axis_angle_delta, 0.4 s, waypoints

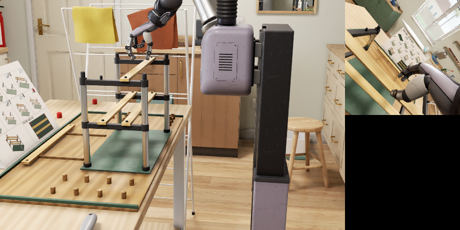R 317 52 326, 1 0 -100, 100 0 1, 32, tips 12 17 105, 20 61 106, 6 62 105, -8 34 55. Base. Camera -18 1513 556, 15 -95 -27, -99 -16 0

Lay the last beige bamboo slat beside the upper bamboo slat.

position: 0.1 -0.3 0.0; gripper: 3.2; thumb: 0.0 0.0 0.0; index: 0.0 0.0 0.0; middle: 0.0 0.0 0.0; ring: 0.0 0.0 0.1
base: 0.0 1.6 0.0
